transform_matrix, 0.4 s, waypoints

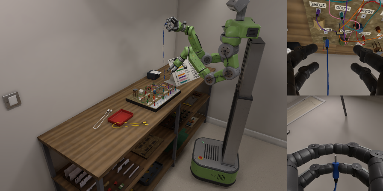R 580 51 688, 67 66 34, 14 -56 82, 0, tips 18 -7 129, 18 4 129, -18 12 130, -18 -11 130. L 529 13 253, 56 -12 -82, 20 98 0, 59, tips 18 38 146, 18 -38 147, -18 -37 147, -18 38 147. Base. Camera 184 1756 921, 30 -83 -47, -94 -33 0
right matrix: -0.732 0.140 0.667 0.580 0.496 -0.562 0.662 0.051 0.467 0.815 0.341 0.688; gripper: 0.000; thumb: 0.018 -0.007 0.129; index: 0.018 0.004 0.129; middle: -0.018 0.012 0.130; ring: -0.018 -0.011 0.130
left matrix: -0.803 0.202 0.561 0.529 0.165 0.979 -0.117 0.013 -0.573 -0.001 -0.819 0.253; gripper: 0.059; thumb: 0.018 0.038 0.146; index: 0.018 -0.038 0.147; middle: -0.018 -0.037 0.147; ring: -0.018 0.038 0.147
base: 0.000 0.000 0.000

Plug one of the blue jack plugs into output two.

right matrix: -0.732 0.140 0.667 0.580 0.497 -0.561 0.662 0.052 0.467 0.816 0.341 0.688; thumb: 0.018 -0.002 0.126; index: 0.018 -0.007 0.123; middle: -0.018 0.001 0.124; ring: -0.018 0.000 0.123
left matrix: -0.803 0.202 0.561 0.529 0.165 0.979 -0.116 0.014 -0.573 -0.001 -0.819 0.253; gripper: 0.060; middle: -0.018 -0.038 0.147
base: 0.007 0.018 -0.015
